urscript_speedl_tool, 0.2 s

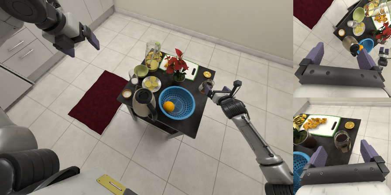R 415 561 313, 4 45 89, 100 0 -4, 94. L -232 279 331, 17 95 24, 97 -21 13, 94. Camera 686, 0 91 42, 100 0 0

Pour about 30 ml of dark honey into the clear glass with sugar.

speedl(in_tool([-0.059, -0.006, 0.075, 0.04, 0.00, -0.02]), a=5) # right
rq_move(0) # right
speedl(in_tool([0.000, 0.000, 0.000, 0.00, 0.00, 0.00]), a=5) # left
rq_move(0) # left
